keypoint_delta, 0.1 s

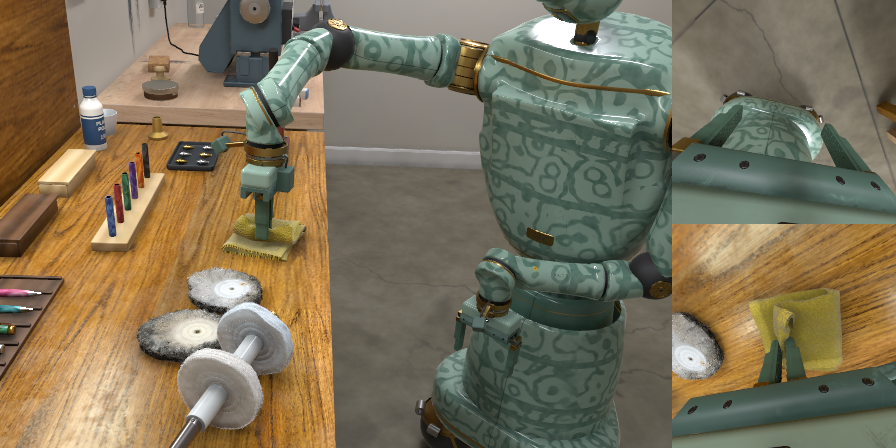R -95 508 977, -2 100 -7, 20 7 98, 8. L 350 847 1100, 0 100 0, -73 0 69, 110. Camera 1343, 2 45 89, 100 -5 0

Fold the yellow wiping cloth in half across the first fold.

R498500487499499490503500510 L500500500
